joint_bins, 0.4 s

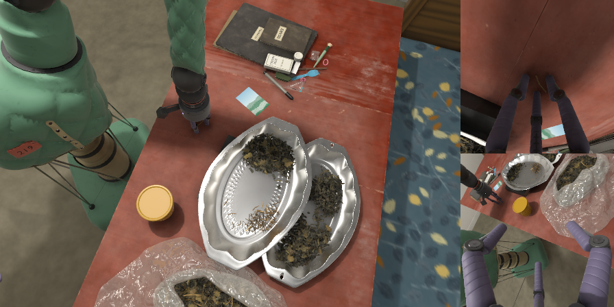R joints 10 29 21 89 38 54 52, 540 -84 253, -1 77 -64, 100 3 3, 102. L joints 47 16 40 110 84 -13 -29, 268 396 12, 0 0 -100, -97 -24 0, 34. Torso joints 255. Camera 664 286 805, -31 18 -93, 47 88 1

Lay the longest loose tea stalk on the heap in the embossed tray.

128 128 128 128 128 128 128 255 128 128 125 130 130 128 126 0 128
